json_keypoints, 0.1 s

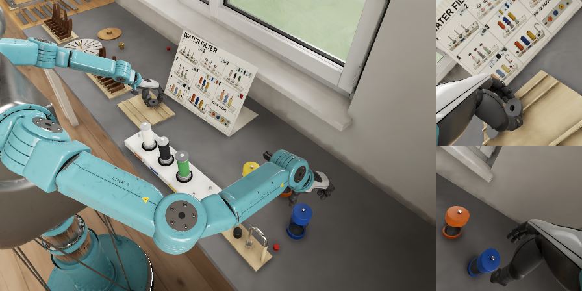R 534 -586 191, 0 1 -100, 91 -42 -1, 78, tips 15 1 124, 23 93 125, 7 93 126. L 588 239 27, 0 0 -100, -100 8 0, 39, tips 15 -18 124, 24 -72 125, 7 -73 125. Base. Camera 2 -773 948, 48 49 -73, 71 -70 0
{"right": {"points": [534.1, -586.9, 311.4, 489.4, -565.7, 191.6, 577.9, -606.9, 191.1], "thumb": [14.8, 0.5, 124.4], "index": [23.4, 93.1, 125.2], "middle": [6.6, 93.1, 125.6]}, "left": {"points": [588.3, 239.7, 146.9, 559.2, 241.7, 26.9, 617.8, 237.1, 27.0], "thumb": [15.0, -18.4, 124.3], "index": [24.2, -71.6, 125.2], "middle": [6.7, -72.7, 125.3]}, "base": [0.0, 0.0, 0.000]}

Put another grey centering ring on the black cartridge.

{"right": {"points": [534.1, -586.9, 311.4, 489.5, -565.8, 191.6, 577.8, -606.9, 191.1], "thumb": [14.9, 0.1, 124.4], "index": [23.4, 93.3, 125.2], "middle": [6.5, 93.2, 125.6]}, "left": {"points": [588.6, 239.3, 164.9, 566.9, 240.8, 44.9, 610.8, 237.3, 45.0], "thumb": [15.7, -24.7, 123.5], "index": [23.7, -68.8, 124.8], "middle": [6.6, -68.8, 124.3]}, "base": [0.0, -0.1, 0.000]}
